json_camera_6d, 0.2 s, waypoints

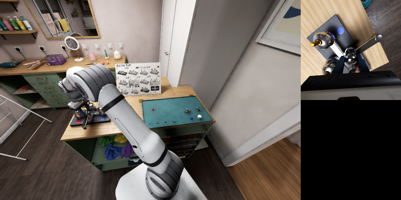R -448 85 714, 1 74 67, -34 63 -69, 36. Base. Head -31 43. Camera 657, 0 -74 -68
{"arm": {"position": [-0.448, 0.085, 0.714], "rotation": [0.941, 0.222, -0.254, -0.338, 0.635, -0.695], "gripper": 0.036}, "base": [0.000, 0.000, 0.000], "head": [-0.539, 0.745]}

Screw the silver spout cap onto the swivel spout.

{"arm": {"position": [-0.448, 0.085, 0.713], "rotation": [0.928, 0.245, -0.279, -0.372, 0.626, -0.685], "gripper": 0.043}, "base": [0.000, 0.000, 0.000], "head": [-0.537, 0.745]}
